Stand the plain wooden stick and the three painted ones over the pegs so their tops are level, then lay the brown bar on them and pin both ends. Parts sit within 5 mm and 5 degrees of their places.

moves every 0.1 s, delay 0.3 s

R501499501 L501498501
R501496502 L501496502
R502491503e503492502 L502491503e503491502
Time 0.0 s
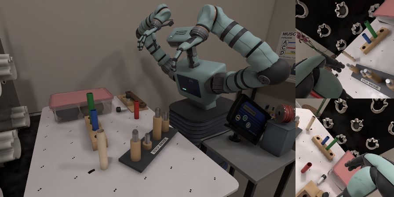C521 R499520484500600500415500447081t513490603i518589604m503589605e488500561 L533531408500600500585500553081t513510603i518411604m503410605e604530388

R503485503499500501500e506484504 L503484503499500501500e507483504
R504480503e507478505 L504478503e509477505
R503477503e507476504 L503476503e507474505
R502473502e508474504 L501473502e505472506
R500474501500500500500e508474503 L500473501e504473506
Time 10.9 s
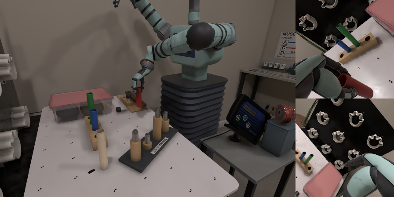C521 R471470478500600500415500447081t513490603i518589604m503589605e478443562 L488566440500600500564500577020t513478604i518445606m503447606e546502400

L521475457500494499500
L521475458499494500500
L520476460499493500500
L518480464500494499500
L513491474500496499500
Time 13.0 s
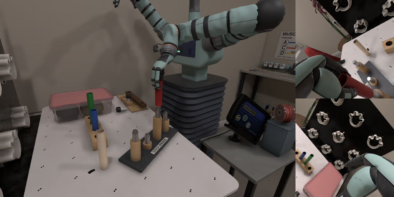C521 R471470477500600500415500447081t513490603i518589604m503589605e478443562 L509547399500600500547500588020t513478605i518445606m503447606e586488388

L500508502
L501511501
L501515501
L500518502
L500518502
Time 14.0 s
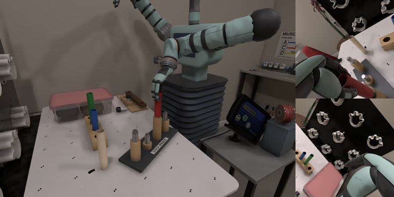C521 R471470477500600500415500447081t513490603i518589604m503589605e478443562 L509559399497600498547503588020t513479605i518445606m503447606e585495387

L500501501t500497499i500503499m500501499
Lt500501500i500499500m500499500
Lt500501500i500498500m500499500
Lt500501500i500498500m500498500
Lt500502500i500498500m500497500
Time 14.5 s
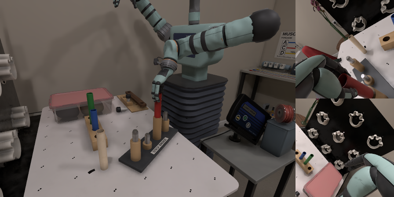C521 R471470477500600500415500447081t513490603i518589604m503589605e478443562 L509560399497600498547503588021t513480605i518445606m503447605e585495387

Lt500505500i500494500m500493500
L501496501t500510500i500489500m500488500
L501486501t500514500i500486499m500485500
L499475502t500509500
L492466504
L481462506500502499500
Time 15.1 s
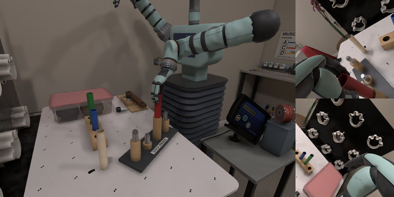C521 R471470477500600500415500447081t513490603i518589604m503589605e478443562 L509559399497600498547503588039t513488605i518435606m503436606e585494387

L466475509500504499500
L454491513500505499500
L448498514500505500500e453505511
L447500514500505500500
L448500514500506500500
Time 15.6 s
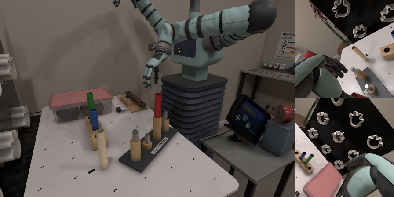C521 R471470477500600500415500447081t513490603i518589604m503589605e478443562 L498545402498600498550502586054t513494605i518427605m503428606e573490389

L449500514500506501500
L450500514500505501500
L449500514500505501500
L448500514500506501500
L449501513499506501500
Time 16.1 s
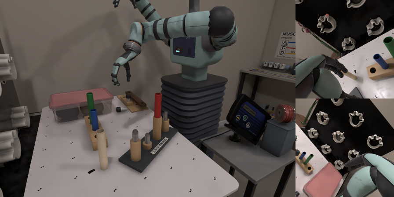C521 R471470477500600500415500447081t513490603i518589604m503589605e478443562 L468545409500600500559500581054t513494605i518427605m503428606e548494399

L453507512499505501500
L460513511499504501500
L476516507499503502500
L491516502
L499510500
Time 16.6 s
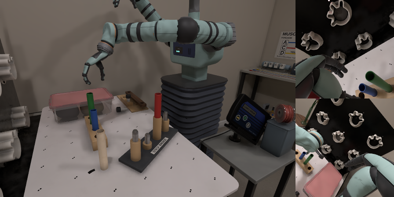C521 R471470477500600500415500447081t513490603i518589604m503589605e478443562 L442547414501600500566499575054t513494605i518427605m503428606e531499414

L502502499500500501500
L502500500
hold
L501500501
L503506501
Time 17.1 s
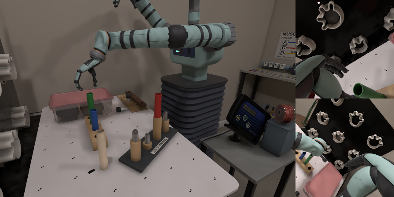C521 R471470477500600500415500447081t513490603i518589604m503589605e478443562 L436553416500600500568500574054t513494605i518427605m503428606e526504421

L504514501
L503520500
L502522501500501500500
L502519501
L502512501
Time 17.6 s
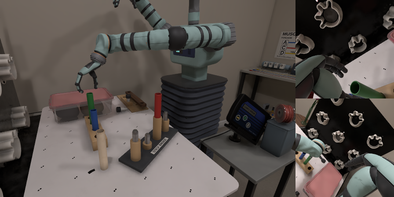C521 R471470477500600500415500447081t513490603i518589604m503589605e478443562 L436558416500600500568500574054t513494605i518427605m503428606e526508421

L502505500
hold
hold
hold
hold
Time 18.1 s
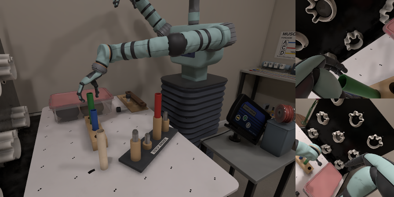C521 R471470477500600500415500447081t513490603i518589604m503589605e478443562 L436566416500600500568500573054t513494605i518427605m503428606e526511422

hold
L502498500
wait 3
Lt500496500i500506500m500506500
Lt500490500i500512500m500511500
Lt500489500i500512500m500512500
Lt500489500i500512500m500513500
Lt500489500i500512500m500513500
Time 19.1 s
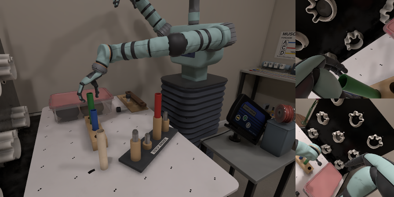C521 R471470477500600500415500447081t513490603i518589604m503589605e478443562 L436566416500600500568500573045t513491605i518433605m503433606e526511421

Lt500489500i500508500m500506500
Lt500493500i499503500m500505500
Lt500496499i499503499m500502499
L502499500t501492497i499507498m500504498
Lt501488496i500509497m501505497
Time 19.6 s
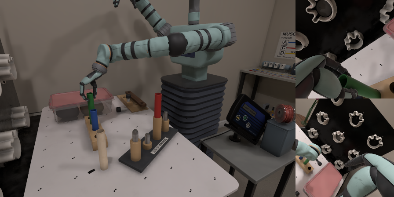C521 R471470477500600500415500447081t513490603i518589604m503589605e478443562 L436566416500600500568500573021t513480606i518445606m503447606e526511421

L501492500t501487496m501504498
L501480500t501485496i499510497m500506498e499488500
L505468502
L511458503
L524462504500502500500
L540476507500504500500
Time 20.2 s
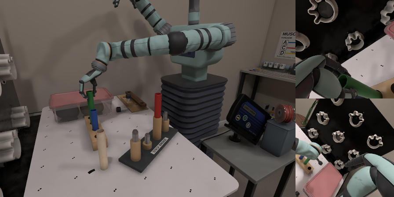C521 R471470477500600500415500447081t513490603i518589604m503589605e478443562 L436562416500600500568500573020t513479605i518446605m503448605e526509421

L551488504501505500500
L554493495501505499500
L553495485501505498500e542490468
L549495477501506498500
L545495471500506499500
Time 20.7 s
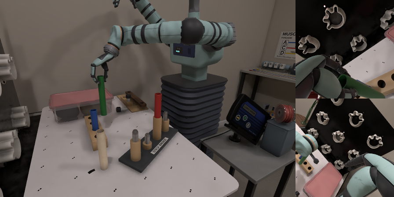C521 R471470477500600500415500447081t513490603i518589604m503589605e478443562 L455547418498600499573502569020t513479605i517446605m503448605e544498402

L543495466500505499500
L542495464501505498500
L540495463501505499500
L537495463500505499500
L534497463500505499500
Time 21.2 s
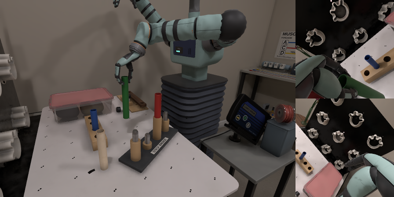C521 R471470477500600500415500447081t513490603i518589604m503589605e478443562 L478545406499600499579501562020t513479605i517446605m503448605e566495390

L526501470500503500500
L516506482500502500500
L508507491
hold
hold
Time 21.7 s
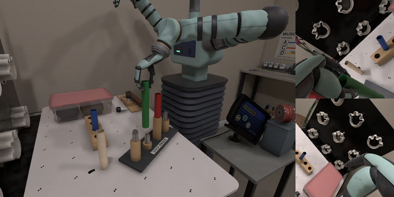C521 R471470477500600500415500447081t513490603i518589604m503589605e478443562 L498545385499600500584501554020t513479605i517446605m503448605e592493387

L501499502t500486496i500510497m501505498
hold
L500499502499500500500
L498501503
L498505503499500500500
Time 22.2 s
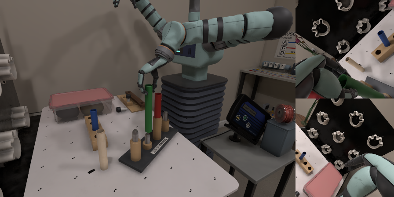C521 R471470477500600500415500447081t513490603i518589604m503589605e478443562 L499547384500600500584500554020t512479604i518446605m503448605e593494387

L499508502
L500511501
L501515501
L501518502
L500517502500500501500
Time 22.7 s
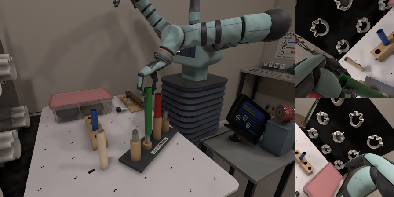C521 R471470477500600500415500447081t513490603i518589604m503589605e478443562 L499550384500600499584500554020t512480604i518446605m503448605e592495387

L500513501
hold
hold
hold
hold
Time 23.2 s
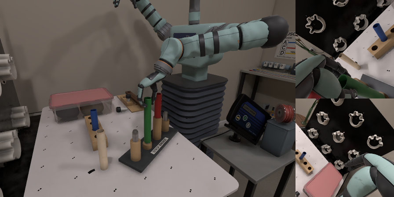C521 R471470477500600500415500447081t513490603i518589604m503589605e478443562 L498559384499600499584501554020t512480604i518446605m503448605e591500386

Lt502486497
L500498502
hold
hold
hold
L500500502t501493499i500505499m500502500
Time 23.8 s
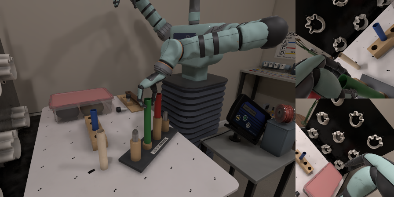C521 R471470477500600500415500447081t513490603i518589604m503589605e478443562 L498559384499600499584501554020t512480605i518446605m503448605e591500386

L500501502t499500500i500501500m500501500
L501500501t500501500i500499500m500499500
L501499501t500501500i500498500m500498500
Lt500501500i500497500m500497500
Lt500502500i500497500m500497500
Lt500507500i500492500m500489500
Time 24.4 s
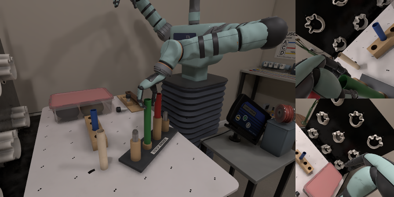C521 R471470477500600500415500447081t513490603i518589604m503589605e478443562 L498560384499600499584501554024t512482605i518445606m503447606e591500386

L500496501t501512500i500487500m500485500
L500486501t501511500i500486500m500485500
L500474501t500506499m500491499
L494464497
L484461492e485485502
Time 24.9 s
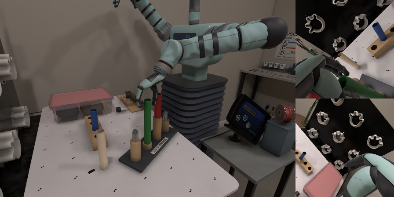C521 R471470477500600500415500447081t513490603i518589604m503589605e478443562 L498558384499600499584501554048t513492605i518431606m503432606e591499386

L471475484
L460491476
L455500472
L455503472500500500500
L458512474
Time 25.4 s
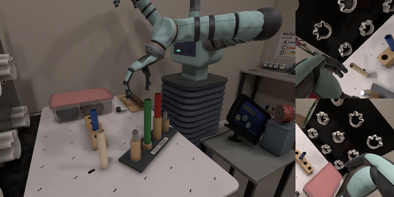C521 R471470477500600500415500447081t513490603i518589604m503589605e478442562 L486544376500600500585500553054t512494604i518427606m503428605e581496387

L462521477
L470530483
L480536488
L490531493
L497522498
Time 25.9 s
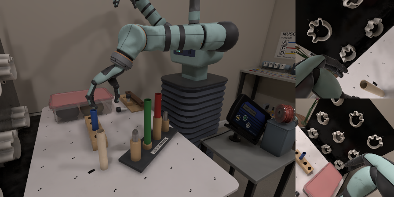C521 R471470477500600500415500447081t513490603i518589604m503589605e478442562 L465553362501600501585499553054t512494604i518427606m503427605e556506395

L500511500
L501503501499500500500
hold
hold
L502507502
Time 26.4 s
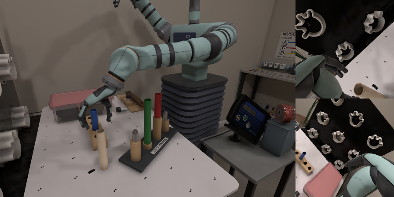C521 R471470477500600500415500447081t513490603i518589604m503589605e478442562 L461564360500600500585500553054t512494604i518427606m503427605e550512398

L503516502
L503520502
L502521502
L501518502
L501512502
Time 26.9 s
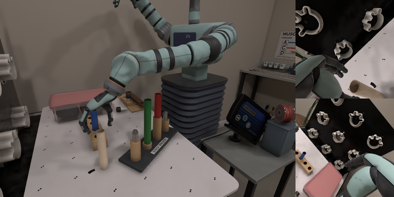C521 R471470477500600500415500447081t513490603i518589604m503589605e478442562 L462569360500600500585500553054t512494604i518427606m503427605e550514399

L502505502
L502500501
hold
hold
Lt500496500i499501499m501503500
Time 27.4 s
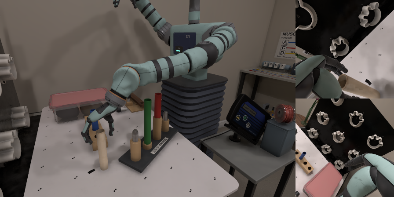C521 R471470477500600500415500447081t513490603i518589604m503589605e478442562 L462577360500600500585500553054t512494604i518427606m503427605e549518400

Lt500490500i499507499m501508500
Lt500486501i500512500m500512500
Lt500488500i500513500m500512500
Lt500490500i500512500m500512500
Lt500490500i500512500m500511500
Lt501500500i500501500m500500499
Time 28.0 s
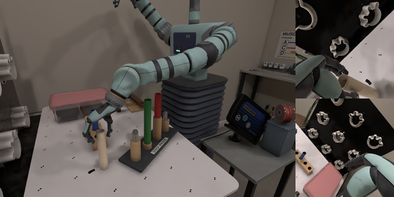C521 R471470477500600500415500447081t513490603i518589604m503589605e478442562 L462577360500600500585500553034t512483604i518436605m503437605e549518401

Lt501495498i500502499m500498499
Lt501489497i500504498m500499499
Li500506498m500502499
L501496502t501489497i499509498m500505499
L501486502
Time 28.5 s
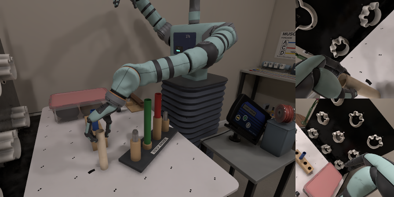C521 R471470477500600500415500447081t513490603i518589604m503589605e478442562 L462577360500600500585500553022t513477604i518443605m503443605e549518401

L501473501e503486494
L502461501e504479492
L502452503
L504448509500503500500
L508453517501506500500
